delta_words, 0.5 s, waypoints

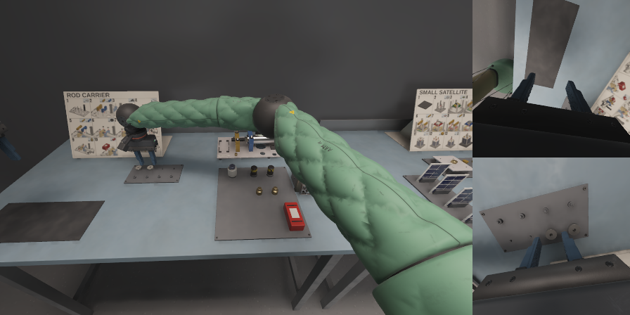R -370 495 599, 0 100 0, -100 0 -4, 41. L -630 325 378, 0 100 0, -6 0 100, 62. Base. Head 0 38. Camera 540, 0 62 79, 100 -1 0

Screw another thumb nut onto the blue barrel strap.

R down 28 away 1 tipaway 0 L right 0 tipaway 0 B500500500
